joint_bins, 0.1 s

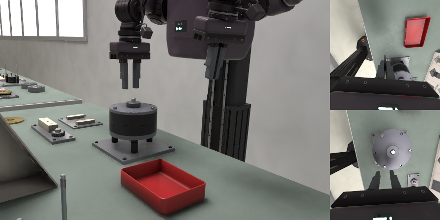R joints 111 12 -105 111 -71 15 98, 376 19 174, 0 3 -100, 100 1 0, 27. L joints 159 77 -146 133 -84 26 39, 333 287 231, -4 -17 -98, 98 -21 -1, 5. Torso joints 778. Base. Camera 855 725 293, -64 -74 -22, -76 65 4

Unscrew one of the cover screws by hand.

126 127 126 127 130 125 128 47 128 128 128 128 129 128 128 0 128 128 128 128
